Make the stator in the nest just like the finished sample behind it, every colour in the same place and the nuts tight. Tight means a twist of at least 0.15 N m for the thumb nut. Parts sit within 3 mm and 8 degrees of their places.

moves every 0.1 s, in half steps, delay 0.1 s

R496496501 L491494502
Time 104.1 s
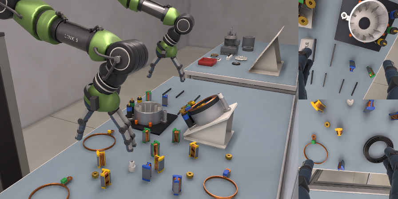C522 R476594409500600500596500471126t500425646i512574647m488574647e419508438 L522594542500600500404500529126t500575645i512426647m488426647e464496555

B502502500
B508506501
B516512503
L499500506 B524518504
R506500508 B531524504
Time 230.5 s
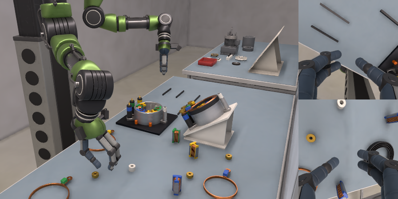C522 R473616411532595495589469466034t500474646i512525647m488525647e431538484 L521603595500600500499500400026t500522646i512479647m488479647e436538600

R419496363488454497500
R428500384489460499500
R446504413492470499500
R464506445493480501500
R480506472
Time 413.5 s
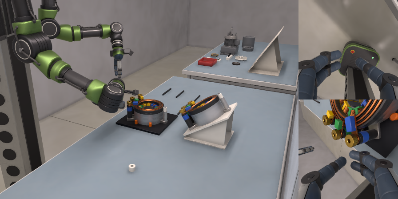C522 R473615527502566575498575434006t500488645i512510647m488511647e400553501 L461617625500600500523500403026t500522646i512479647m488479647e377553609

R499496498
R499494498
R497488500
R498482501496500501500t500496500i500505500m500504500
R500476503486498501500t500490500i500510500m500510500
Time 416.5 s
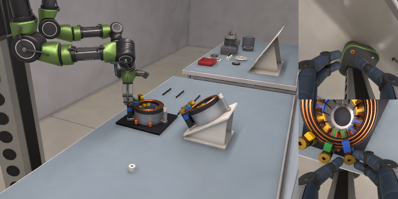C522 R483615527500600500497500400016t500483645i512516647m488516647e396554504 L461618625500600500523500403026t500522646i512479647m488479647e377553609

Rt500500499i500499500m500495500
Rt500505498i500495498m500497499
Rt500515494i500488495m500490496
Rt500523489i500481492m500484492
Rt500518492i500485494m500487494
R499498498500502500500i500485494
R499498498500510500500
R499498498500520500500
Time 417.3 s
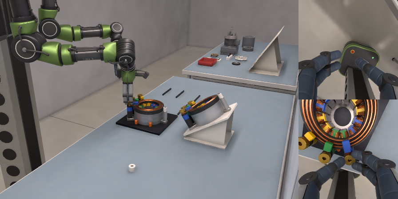C522 R483615527500600500497500400010t500486645i512514647m488513646e396554504 L461618625500600500523500403026t500522646i512479647m488479647e377553609

R499498498500528500500
R499498498500532500500t500519491i500483493m500485494
R499498498500532500500t500522489i500481491m500483492
R497498500500534500500t500524487i500479490m500481491
R497498500500534500500
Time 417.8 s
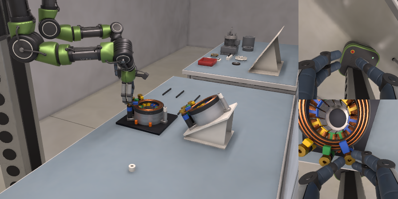C522 R483615527500600500479500402010t500486645i512514647m488513646e393554504 L461618625500600500523500403026t500522646i512479647m488479647e377553609

R497498500500534500500
R496498498500534500500t500523488
R496498498499532498500t500518492i500484494m500485494
R496498498499522498500t500506498i500495498m500495498
R496498498500512500500t500499500i500501500m500501500
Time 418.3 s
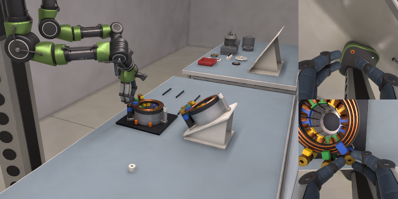C522 R483615527500600500457500410009t500487644i512513647m488513646e389554504 L461618625500600500523500403026t500522646i512479647m488479647e377553609

Rt500498500i500502500m500502500
Rt500497500i500503500m500503500
hold
hold
hold
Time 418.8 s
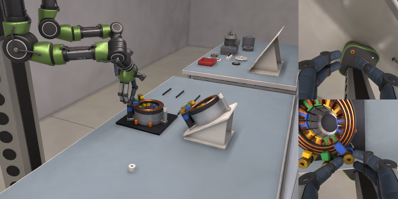C522 R483615527500600500452500412017t500482645i512517647m488516647e388554504 L461618625500600500523500403026t500522646i512479647m488479647e377553609

R498500501500496500500
R498500501500474500500
R497500500500450500500
R499498498499430498500i500502500m500501500
R499498498500426500500t500499501m500502500
R500498500502444499500
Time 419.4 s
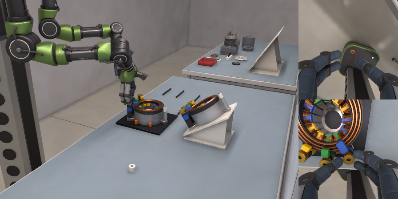C522 R482615527500600500473500404018t500482645i512518647m488517647e392554504 L461618625500600500523500403026t500522646i512479647m488479647e377553609

Rt500499500
Rt500499500
Rt500504500i500495500m500496500
Ri500494499m500495500
Rt500505500i500494499m500495500
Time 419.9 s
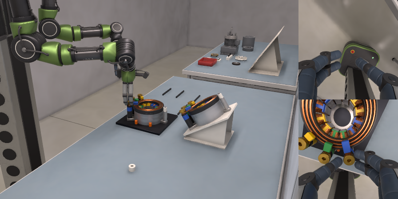C522 R483615527501600500497500400020t500481645i512518647m488518647e396554504 L461618625500600500523500403026t500522646i512479647m488479647e377553609

Rt500499500i500494500m500495500
Rt500502500i500499500m500499500
Rt500511496i500492497m500492497
Rt500521490i500485493m500486493
Rt500526485i500480490m500480490
Rt500525487
R497498500500510500500i500480491
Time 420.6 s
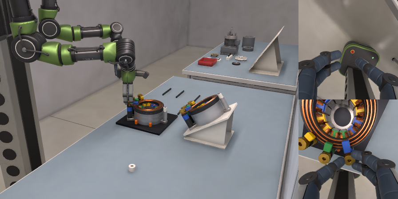C522 R483615527500600500497500400010t500486644i512513646m488513646e396554504 L461618625500600500523500403026t500522646i512479647m488479647e377553609

R499498498500520500500
R499498498500528500500
R497498500500532500500
R497498500500532500500
R496498498500534500500
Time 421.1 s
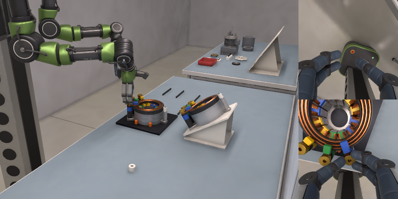C522 R483615527500600500484500401009t500487644i512513646m488513646e394554504 L461618625500600500523500403026t500522646i512479647m488479647e377553609

R496498498500534500500
R496498498500534500500
R496500498498534501500
R496504501498532501500t500517491i500484492m500482492
R496504501498524501500
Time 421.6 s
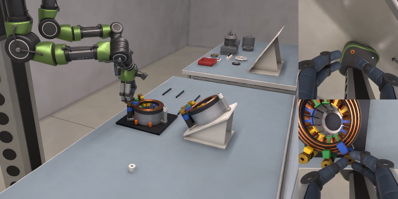C522 R483614527501600501461501408002t500492642i512511646m488512646e390554504 L461618625500600500523500403026t500522646i512479647m488479647e377553609

hold
hold
hold
hold
R497498500500500500500
hold
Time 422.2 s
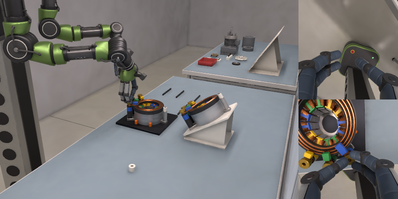C522 R483614527501600500453500412003t500492642i512511646m488512646e389554504 L461618625500600500523500403026t500522646i512479647m488479647e377553609

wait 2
Ri500483492
Rt500513494i500487494m500486494
Rt500501500i500497498m500495498
Rt500491503i500505500m500504500
R498500501t500489503i500508501m500506501
Rt500487503i500509501m500507501
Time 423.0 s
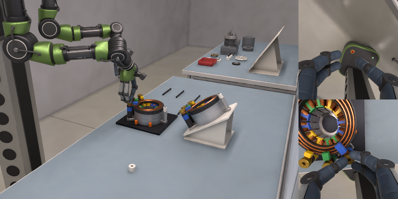C522 R483614527501600500453500412006t500489643i512512645m488513645e388554504 L461618625500600500523500403026t500522646i512479647m488479647e377553609

Rt500490503i500505501
Rt500497501m500502500
Rt500501500
Ri500499500m500499500 L501498492
R494496499 L505496481500502500500
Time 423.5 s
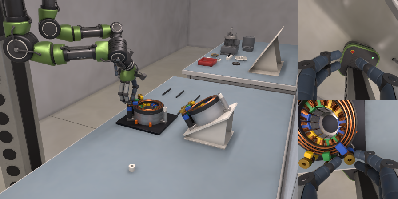C522 R483614527500600500453500412022t500479646i512519647m488519646e389554504 L461618625500600500523500403026t500522646i512479647m488479647e377553609

R496488498t500501500 L517492451500504500500
R500476497t500501500 L529486421498506501500
R514468486500498500500 L538482388498508501500
R530466471500492500500 L544478365498510501500
R557468447500484500500 L545476351498510501500
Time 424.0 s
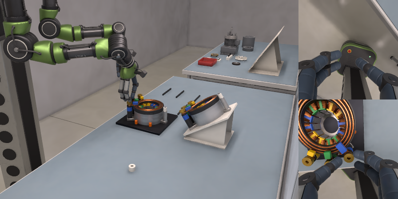C522 R484611526500600500453500412020t500481646i512518647m488518646e389554504 L466616611499600500520500402026t500522646i512479647m488479647e378553612

R583472421500476500500 L545474344497508502500
R605476404498470501500 L545472341496508501500
R614478393498466501500 L542472341497508500500
R613480395500466500500 L541472340
R604480402500468500500 L538474339498506497500
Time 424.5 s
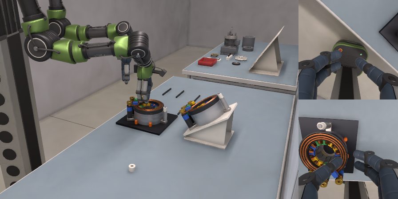C522 R503606509500600500470500405020t500481646i512518647m488518646e409552503 L476610580498600500514500401026t500522646i512479647m488479647e388554615

R580484424500476500500 L536478340
R553486448500484500500 L535484342
R526492472 L531494353499502498500
R510494487 L525506370500500497500
L515514404
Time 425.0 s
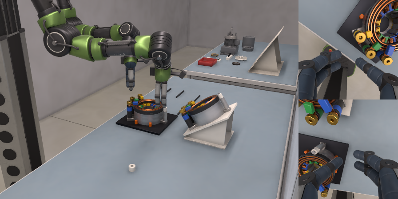C522 R517604496500600501484501401020t500481646i512518647m488518646e429546497 L483608548499600500511500401026t500522646i512479647m488479647e404553608

L508514440500500497500
L505510471
hold
hold
hold
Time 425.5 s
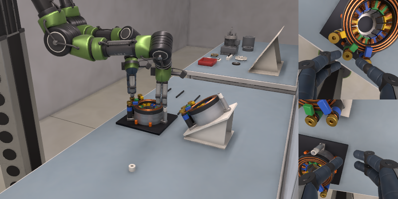C522 R517604496500600500484500401020t500481646i512518647m488518646e429546496 L485610538500600501511501401026t500522646i512479647m488479647e410551602

R498498501500498500500
hold
R498498501 L496502501
L496510501
L497520502
L497526502
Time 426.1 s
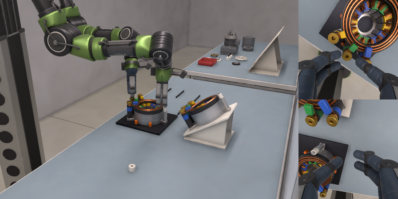C522 R517604496500600500485500401020t500481646i512518647m488518646e430546496 L485611537500600500511500401026t500522646i512479647m488479647e410551602

L498524501
L498516501499502498500
hold
hold
Lt500495500i500505500m500505500
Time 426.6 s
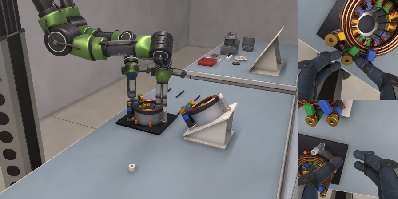C522 R517604496500600500485500401020t500481646i512518647m488518646e430546496 L485615538500600500510500401026t500522646i512479647m488479647e410551602

hold
Lt500495500i500505500m500505500
Lt500495500i500505500m500505500
Lt500495500i500505500m500505500
Lt500500499i500501500m500505500
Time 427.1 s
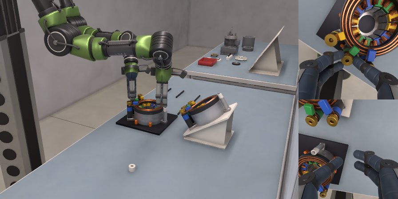C522 R517604496500600500485500401020t500481646i512518647m488518646e430546496 L485615538501600500510500401014t500516646i512485647m488485647e410551602

Lt500492496i500507497m500506497
Lt500482492i500514494m500513494
Lt500478490i500517493m500515493
Lt500482492i500514494m500512495
L498498501500504500500m500513494
L498498501500512500500i500515494
L498498501500522500500t500483492m500514494
L498498501500530500500
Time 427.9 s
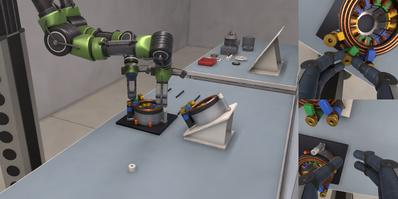C522 R517604496500600500485500401020t500481646i512518647m488518646e430546496 L485615537500600500507500400010t500514644i512486646m488487646e411551602

L498498501500532500500t500482491i500516493
L498496501500532500500t500480490i500518492m500516493
L498496501500534500500t500477489i500520491m500518492
L498496501498534501500t500477488m500519491
L500498503498534501500
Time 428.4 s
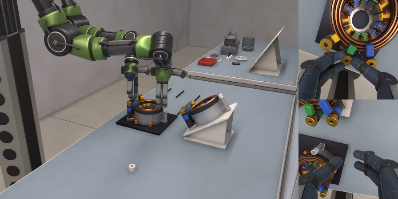C522 R517604496500600500485500401020t500481646i512518647m488518646e430546496 L485615537500600500484500401010t500513644i512486646m488487646e414550600

L500498503500534500500i500521490
L500498503500530500500t500486494i500513495m500512495
Lt500498499i500502499m500502499
Lt500502500i500499500m500499500
Lt500502500i500498500m500497500
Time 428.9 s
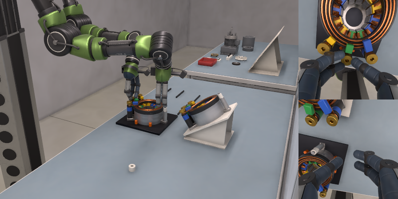C522 R517604496500600500485500401020t500481646i512518647m488518646e430546496 L485615538500600500465500406012t500514644i512485647m488487646e417548599

L500498500t500503500i500497500m500496500
hold
hold
Lt500499500
L497498502500490500500t500499500
L497498502500466500500
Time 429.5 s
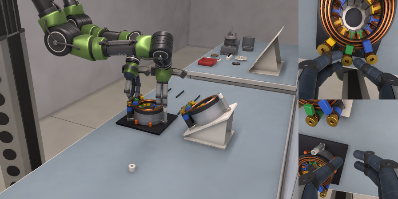C522 R517604496500600500485500401020t500481646i512518647m488518646e430546496 L485615537500600500464500407018t500518644i512482647m488483646e417548598

L497500502500442500500
L498498501500428500500t500501501m500499500
R497498502 L497500502499430498500t500502501
L498498501499452498500
Lt500502500
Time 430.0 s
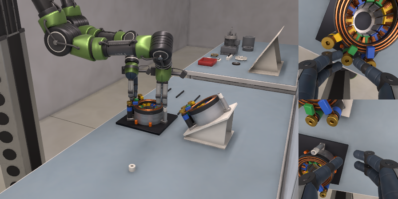C522 R517604496500600500485500401020t500481646i512518647m488518646e430546496 L485615538500600500500500400019t500518645i512481647m488482646e412550601

hold
Lt500496500i500506500m500504500
Lt500496500
Lm500505500
Li500501499m500505500
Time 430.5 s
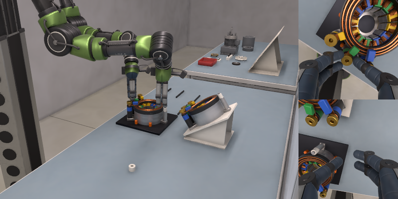C522 R517604496500600500485500401020t500481646i512518647m488518646e429546496 L485615538500600500511500401015t500517645i512484647m488484646e410551602

Lt500493497i500507497m500505498
Lt500484493i500515494m500512495
Lt500480490i500518493m500515493
Lt500484493i500515494m500512495
L498498501500504500500m500512495
L497498502500514500500
L498498501500522500500
L498498501500530500500
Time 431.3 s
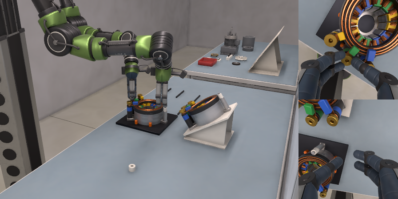C522 R517604496500600500485500401020t500481646i512518647m488518646e429546496 L485615538500600499508499400010t500514644i512486646m488487646e411551602

L498498501500532500500
L498498501500534500500t500483492i500517493m500514494
L498498501500534500500t500480491i500519492m500516493
L498498501500534500500t500478489i500521490m500517492
L498500501500534500500t500480490i500522490m500517492
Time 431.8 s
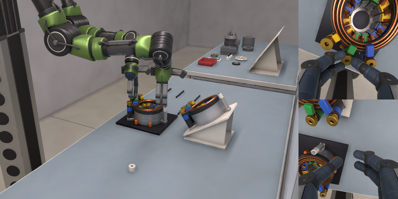C522 R517604496500600500485500401020t500481646i512518647m488518646e429546496 L485615537500600500486500401008t500512643i512486647m488488646e414550600

L500502500500534500500i500520491
L500502500500530500500
hold
hold
hold
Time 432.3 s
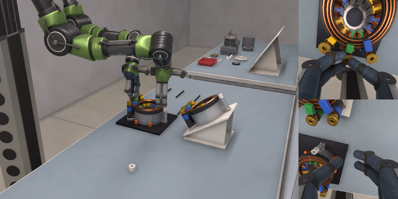C522 R517604496500600500485500401020t500481646i512518647m488518646e430546496 L485614538500600499466499406003t500508641i512488646m488489645e417548599

hold
L498498501500500500500
hold
hold
hold
hold
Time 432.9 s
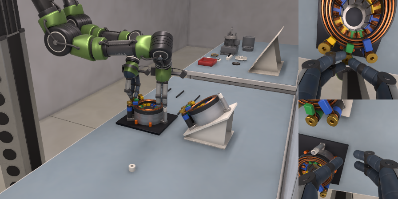C522 R517604496500600500485500401020t500481646i512518647m488518646e430546496 L485614538499600499465499406003t500508642i512488646m488489645e417548599

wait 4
L498500501t500485492i500517492m500514493
L500502500t500494498i500509496m500506497
L500504500502502499500t500506502i500498499m500497500
Lt500511503i500493500m500492501
Lt500513504i500492501m500491502
Lt500514504m500492502
Lt500510503i500498501m500497501
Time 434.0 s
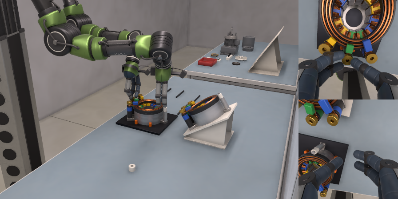C522 R517604496500600500485500401020t500481646i512518647m488518646e429546496 L485615538500600500464500407016t500516644i512483646m488483646e418548598

Lt500501500
L496498501499488498500t500497500m500501500
L497498502499464498500t500496499
L497498502500440500500
L498498501500426500500
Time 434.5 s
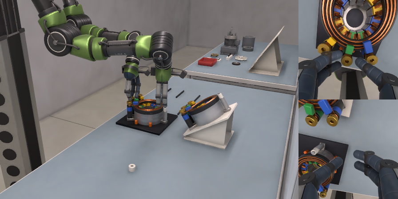C522 R517604496500600500485500401020t500481646i512518647m488518646e429546496 L485615537500600500471500404023t500521646i512481647m488480647e416549599

L498500501500432500500
L498498501499454498500
L498498501
hold
Lt500495500i500506500m500506500
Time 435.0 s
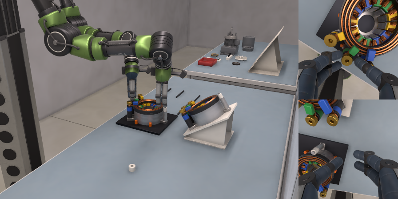C522 R517604496500600500485500401020t500481646i512518647m488518646e429546496 L485615537500600500510500400022t500520645i512481647m488481647e411551602

hold
Lt500495500i500506500m500506500
Lt500495500i500501499m500501499
Lt500492497i500507497m500508497
Lt500483492i500515494m500515494
Lt500475486i500522490m500522490
hold
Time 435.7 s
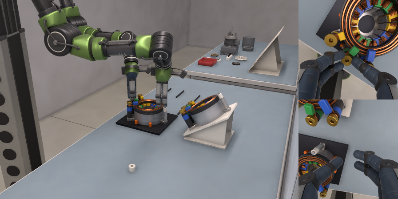C522 R517604496500600500485500401020t500481646i512518647m488518646e429546496 L485615537500600500511500401011t500514645i512486646m488486647e410551602

L498498501500506500500
L497498502500514500500m500521490
L497502502500524500500t500484492i500519491m500520491
L497504502500530500500
L498504501500534500500
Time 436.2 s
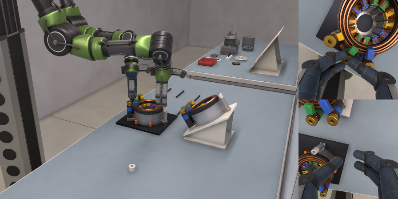C522 R517604496500600500485500401020t500481646i512518647m488518646e429546496 L485614538501600499503499400003t500508642i512488646m488488646e411550601

L498504501500534500500
L498504501501534502500
L498504501501534502500
L498504501500536500500
L498504501500536500500
